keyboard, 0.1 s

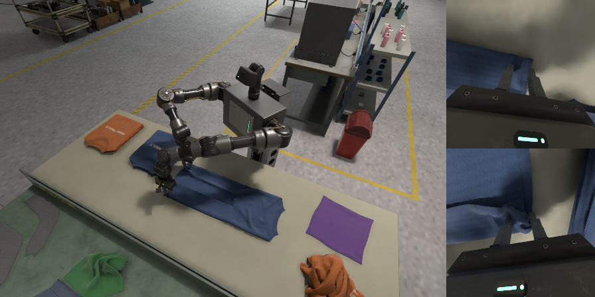R -211 1180 978, 5 100 -3, -91 5 42, 36. L -308 1179 781, -1 100 0, -91 -1 42, 30. Base. Camera 2016, 1 72 70, 100 -2 0

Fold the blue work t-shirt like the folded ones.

R> d1 s1 x6 L> d1 x10
